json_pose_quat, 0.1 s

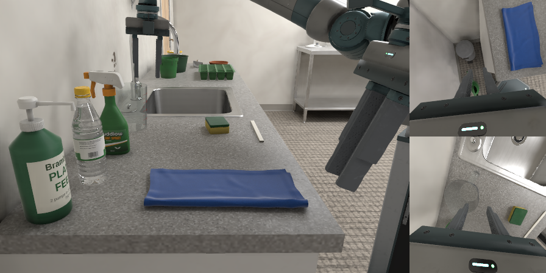R 381 -755 184, 6 -3 -100, -85 52 -7, 55. L 586 -41 164, 24 -25 -94, -73 -68 0, 30. Camera 978 90 354, -67 -66 -35, -70 71 0
{"right": {"position": [0.381, -0.755, 0.184], "rotation": [0.021, -0.491, 0.870, -0.029], "gripper": 0.055}, "left": {"position": [0.586, -0.041, 0.164], "rotation": [0.069, 0.903, -0.391, 0.162], "gripper": 0.030}}

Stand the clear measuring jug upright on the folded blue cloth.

{"right": {"position": [0.375, -0.765, 0.181], "rotation": [0.016, -0.470, 0.882, -0.031]}, "left": {"position": [0.587, -0.041, 0.164], "rotation": [0.069, 0.904, -0.390, 0.162]}}
